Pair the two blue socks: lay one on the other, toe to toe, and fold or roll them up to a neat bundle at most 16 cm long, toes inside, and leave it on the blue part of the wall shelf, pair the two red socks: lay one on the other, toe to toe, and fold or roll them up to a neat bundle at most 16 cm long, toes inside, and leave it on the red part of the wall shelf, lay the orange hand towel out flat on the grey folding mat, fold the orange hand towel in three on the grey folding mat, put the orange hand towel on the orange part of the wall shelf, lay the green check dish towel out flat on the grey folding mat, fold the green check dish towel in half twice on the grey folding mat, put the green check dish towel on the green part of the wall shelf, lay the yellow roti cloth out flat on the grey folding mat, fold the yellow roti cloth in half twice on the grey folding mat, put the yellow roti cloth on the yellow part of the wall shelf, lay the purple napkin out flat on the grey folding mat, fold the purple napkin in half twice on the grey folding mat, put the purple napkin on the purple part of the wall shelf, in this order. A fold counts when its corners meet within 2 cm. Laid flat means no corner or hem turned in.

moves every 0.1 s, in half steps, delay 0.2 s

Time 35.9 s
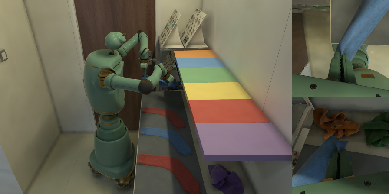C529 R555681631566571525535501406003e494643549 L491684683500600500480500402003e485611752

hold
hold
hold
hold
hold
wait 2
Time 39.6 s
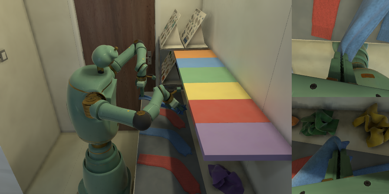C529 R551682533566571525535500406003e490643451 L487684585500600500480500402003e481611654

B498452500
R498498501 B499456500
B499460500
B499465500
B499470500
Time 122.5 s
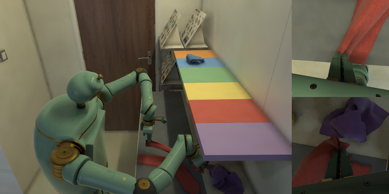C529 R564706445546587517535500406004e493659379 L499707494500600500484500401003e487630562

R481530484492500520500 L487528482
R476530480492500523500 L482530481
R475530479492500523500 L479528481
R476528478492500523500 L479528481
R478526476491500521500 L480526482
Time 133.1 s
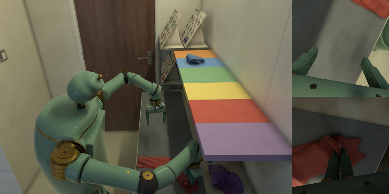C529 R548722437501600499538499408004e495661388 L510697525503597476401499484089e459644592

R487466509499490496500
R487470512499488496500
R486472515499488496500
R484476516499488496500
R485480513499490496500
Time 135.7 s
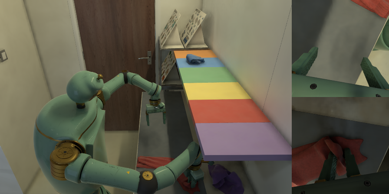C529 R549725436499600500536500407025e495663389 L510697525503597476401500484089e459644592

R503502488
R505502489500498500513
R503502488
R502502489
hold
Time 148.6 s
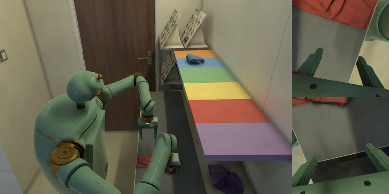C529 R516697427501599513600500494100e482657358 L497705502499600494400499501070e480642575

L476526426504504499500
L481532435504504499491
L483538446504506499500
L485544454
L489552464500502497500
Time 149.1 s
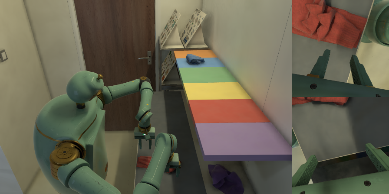C529 R516697427501599513600500494100e483657358 L491714483499600500400499506042e493644556

L494554475499502496500
L497534485
hold
hold
hold
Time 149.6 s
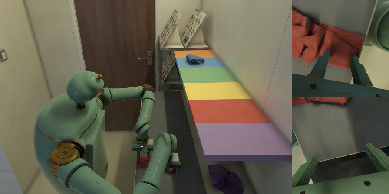C529 R516697427501599513600500494100e483657358 L490723478501600500400501507042e496651548

hold
L498502501
L498504501
L500506500
L500506500
L498504501
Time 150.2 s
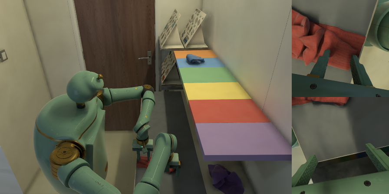C529 R516697427501599513600500494100e482657358 L490724478501600499400501507042e496652548

L498504501
L500506500
L500506500500500500490
L502504499502500499490
L504504499502500499495
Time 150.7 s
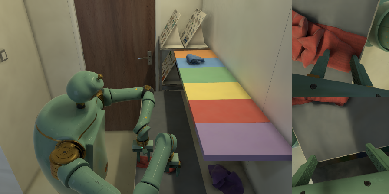C529 R516697427501599513600500494100e482657358 L490725478501600500400501507032e496653548

L507504500
L508504501500500500492
L508504501
L507504503500500500493
L507504503
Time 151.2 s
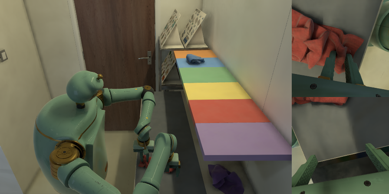C529 R516697427501599513600500494100e482657358 L492725478501600500400501507020e496653548

L507504500500500500494
L507504500
L507506500
L507504500
L506504501
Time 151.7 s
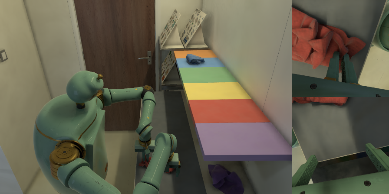C529 R516697427501599513600500494100e482657358 L494725478501600500400501507007e496653548

hold
hold
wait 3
L503490500
L503476500
L506468501
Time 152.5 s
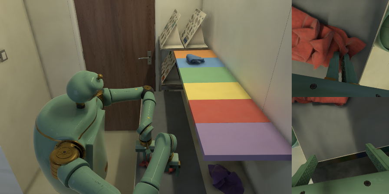C529 R516697427501599513600500494100e483657358 L494725478500600500400501507007e496652548

L507466503501498502500
L510468500
L513470498
L518470497
L518472497
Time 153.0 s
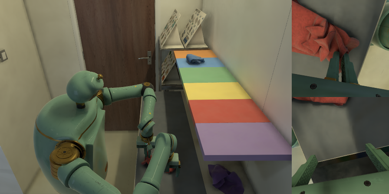C529 R516697427501599513600500494100e483657358 L497717478500600500400500506007e496646549

L510484497
hold
hold
hold
hold
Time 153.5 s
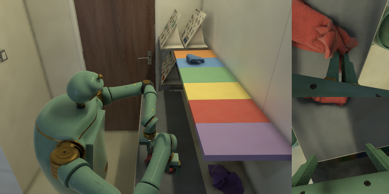C529 R516697427501599513600500494100e482657358 L500712478500600500400500506007e496644548

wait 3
L509490499501502502500
L518480497
L524478495501502504500
L524482495501504504500
L528486495502504506500
L533486494501504509500
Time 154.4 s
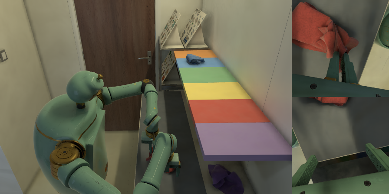C529 R516697427501599513600500494100e482657358 L504709477497600501400497508007e496642547

L534490493500506510500
L536494492501506512500
L537494493502506513500
L539494492503506515500
L539500492503506518500
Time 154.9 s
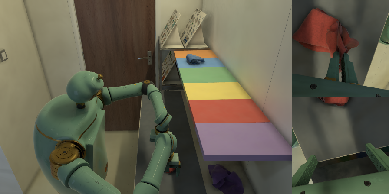C529 R516697427501599513600500494100e483657358 L513706475487599503402487513007e498642541

L540506494502504516500
L538512495502504516500
L534516496502504516500
L529522496502504513500
L526528496501506509500
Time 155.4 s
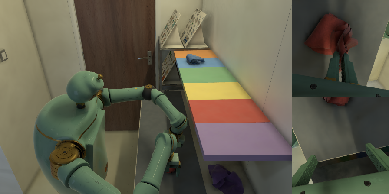C529 R516697427501599513600500494100e483657358 L524708473471595506406470517007e500646528

L524534495498504501500
L521536495498502494500
L516534496498502487500
L512530496496500481500
L507526500495500476500
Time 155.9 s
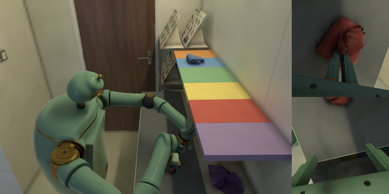C529 R516697427501599513600500494100e483657358 L532717472469595506407469521007e500653521

L501520502496500478500
L498510501498500487500
hold
L499502498
hold
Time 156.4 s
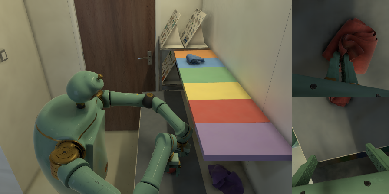C529 R516697427501599513600500494100e482657358 L533721472483599504404483522007e500655527

hold
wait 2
L510498500497500490523
L520492498496500481532
L518482497496498478500
L510472497498496477506
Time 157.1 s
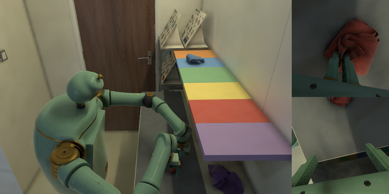C529 R516697427501599513600500494100e482657358 L536720471493600502403492522039e500654529

L506466501498496477500
L502462503498496477488
L492462503498496480500
L483466500498496484487
L470474502498494487500
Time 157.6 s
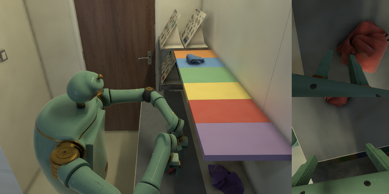C529 R516697427501599513600500494100e482657358 L536711471512599500402512518032e499648537

L461482504499494488489
L456498504500498493500
L457516506
L478528504500500503500
L502534499501500504500
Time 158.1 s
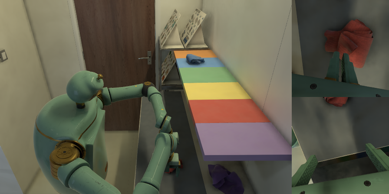C529 R516697427501599513600500494100e482657358 L526710473521598499403521515007e498644542

L516534496502500506500
L524530493501500504503
L533524491500500503503
L539518492500500500497
L538512495499500498497
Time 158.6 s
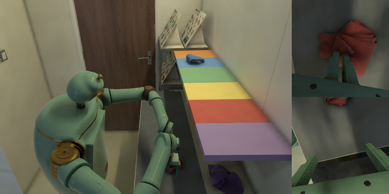C529 R516697427501599513600500494100e483657358 L532719471517599500402517514010e499651538

L535508497
L532506497
L530506493
L530504493
L526502496
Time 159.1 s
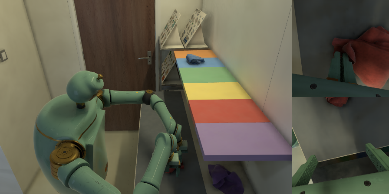C529 R516697427501599513600500494100e483657358 L541721470517598500403517514003e499654533

L516500498
hold
hold
hold
L504476502499498496500
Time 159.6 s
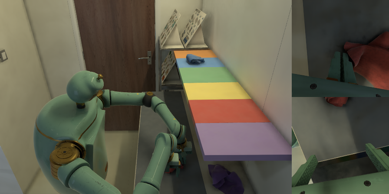C529 R516697427501599513600500494100e483657358 L545721469518598500403517514003e499655531

L507454503499496491508
L501446504500496493500
L491448509501494494520
L472450515499494498500
L454454521498496504519
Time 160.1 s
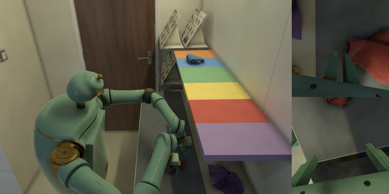C529 R516697427501599513600500494100e482657358 L544709471524597500403523510031e499648534

L446468524499494506500
L444488521500494507514
L447502518500494507500
L453508514499496506500
L471508508499498506500
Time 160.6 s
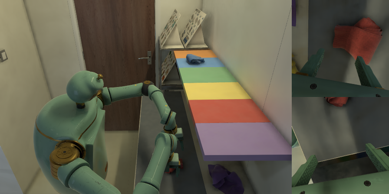C529 R516697427501599513600500494100e482657358 L532704476520598500402520505064e497642544

L490504503
hold
hold
R499500508500500497496 L491492521498496501500
R497502517499500496491 L482484543497490502500
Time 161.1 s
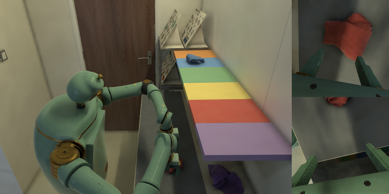C529 R516697427501599513600499494100e482657358 L528705477517599500402517504064e497642545

R499506526497500495500 L479482552495488503500
R501508529497500495495 L479484552494488505500
R502510533498500494500 L476482556494486505500
R500508537497498492494 L474480560494486505500
R499508540497498492500 L474482560494486505500
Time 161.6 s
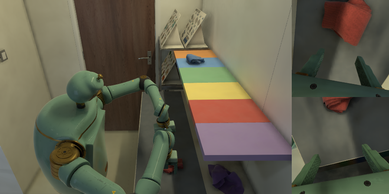C529 R516699434506599511600495494086e486658363 L523701491515599496401514493064e490639560

R501510546497500492495 L474484560494484505505
R500514559495500494500 L473484566495480503500
R500514572495498496496 L475482572497476502504
R501514583493498497500e529504585 L478480575498474504500
R500514586492500496495 L480482571498474504504
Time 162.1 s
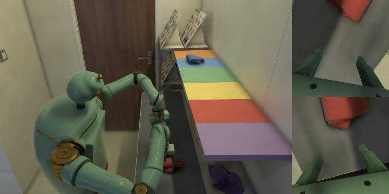C529 R516703449511599507599489496071e492658377 L515696509513599493404511474074e477638578

R501516580492500496500 L481484563497474502500
R501520566493500497500 L483486552497476502500
R500526542495498496500 L489490530500480503500
R504532519 L495494511500486503500
R506542508
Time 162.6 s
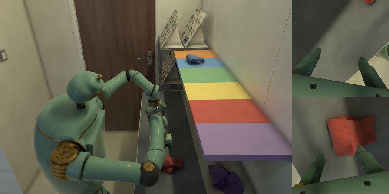C529 R517709469514599499599486498066e496659398 L511692524512599493412508453078e465638588

R503552505500500500503 L500500500500498500505
R505558504e489548505
R505556504502500499495 L500500500500500500497
R504534502
hold
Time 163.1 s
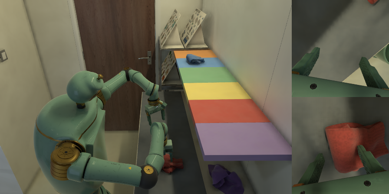C529 R519723470514599499599486498064e494670401 L511692524512599493414507450081e464638588

hold
hold
hold
hold
R502504499499500498490
R509506499499500496478
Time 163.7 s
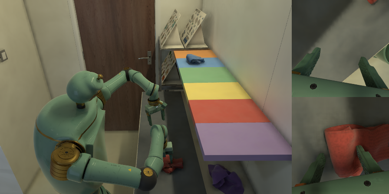C529 R519724470515599499599485498064e494671401 L511692524512599493414507450080e464638588

R509506499500500493500
R509506499500500490490
R510506497500500490490
R510508497500500490490
R512506496500500490490
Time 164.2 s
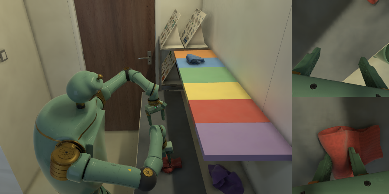C529 R522724470525597499597475498026e494671400 L511692524512599493414507450080e464638588

R510506497499500488490
R510506497499500488490 L500498500
R508506497500500490490 Le500492497
R506506498500500490490
R505508497500500493492
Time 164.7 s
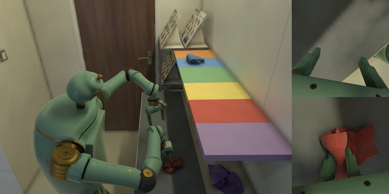C529 R524723470536593499593464498016e494671400 L511692524512599493414507450080e464637588

R503508498500500497492
R502508499500502500492
hold
hold
hold
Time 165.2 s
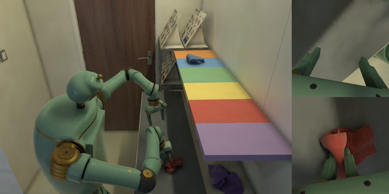C529 R524723470538593499592462498015e493672400 L511692524512599493414507450080e464637588

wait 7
R501484494499500496500
R500458490500500493500
R499444486499500491500
R496436484499500491500
R493434476500500490500
R490438465499500488500
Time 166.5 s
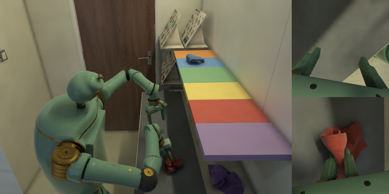C529 R524712468543590499590457498014e495664396 L511692524512599493414507450080e464637588

R492442454497500490500
R494448447499500491500e495470452
R495456445499502491500
R495466449500502493500
R498480470499500496500
